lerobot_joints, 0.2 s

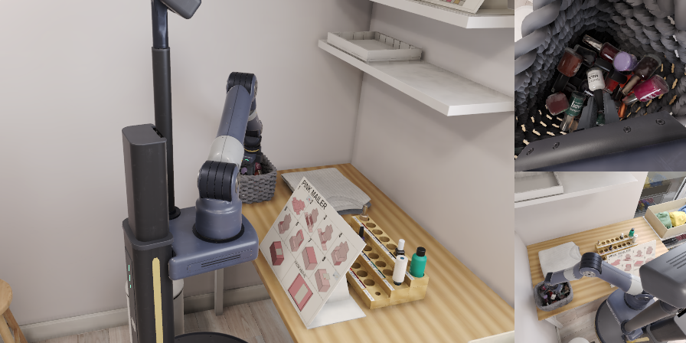R joints -53 61 68 1 44 99, 400 459 74, 6 10 -99, 73 68 11, 15. Torso joints 534. Base. Camera -482 -1271 1034, 42 80 -44, 89 -45 4
{"j1.pos": -53.2, "j2.pos": 60.8, "j3.pos": 68.4, "j4.pos": 1.0, "j5.pos": 44.3, "j6.pos": 99.3, "grip.pos": 14, "t1.pos": 534.3, "forward.pos": 0.0, "left.pos": 0.0, "turn_left.pos": 0.0}

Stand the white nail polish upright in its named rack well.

{"j1.pos": -53.2, "j2.pos": 59.0, "j3.pos": 68.5, "j4.pos": 1.0, "j5.pos": 46.0, "j6.pos": 99.3, "grip.pos": 11, "t1.pos": 534.4, "forward.pos": 0.1, "left.pos": 0.0, "turn_left.pos": 0.0}
